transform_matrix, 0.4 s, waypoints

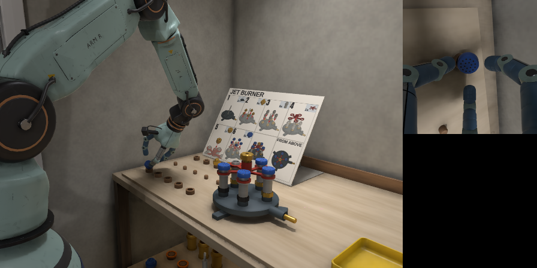R 427 327 62, -20 57 -80, 61 71 35, 42, tips 0 -29 147, 26 14 147, -25 14 147. Camera -91 -538 379, 63 74 -23, 76 -65 0
matrix: -0.764 0.613 -0.201 0.427 0.419 0.708 0.569 0.327 0.491 0.350 -0.798 0.062; gripper: 0.042; thumb: 0.000 -0.029 0.147; index: 0.026 0.014 0.147; middle: -0.025 0.014 0.147

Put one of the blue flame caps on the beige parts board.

matrix: -0.689 0.689 -0.225 0.428 0.445 0.648 0.618 0.325 0.572 0.326 -0.753 0.059; index: 0.025 0.015 0.147; middle: -0.026 0.015 0.147
